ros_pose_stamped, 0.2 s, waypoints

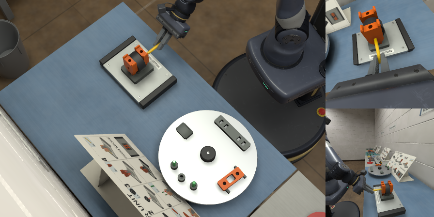R 509 -145 38, 68 19 -71, 26 -97 0, 9. Base. Camera 842 655 1482, -15 -37 -92, -90 44 -2
pose: {position: {x: 0.5091, y: -0.1453, z: 0.0380}, orientation: {x: -0.916, y: -0.121, z: -0.380, w: 0.051}}
gripper: {position: 0.0088}
base: {forward: 0.0000, left: 0.0000, turn_left: 0.000}

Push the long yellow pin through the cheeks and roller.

pose: {position: {x: 0.5133, y: -0.1439, z: 0.0376}, orientation: {x: -0.915, y: -0.121, z: -0.380, w: 0.051}}
gripper: {position: 0.0000}
base: {forward: 0.0000, left: -0.0001, turn_left: 0.000}
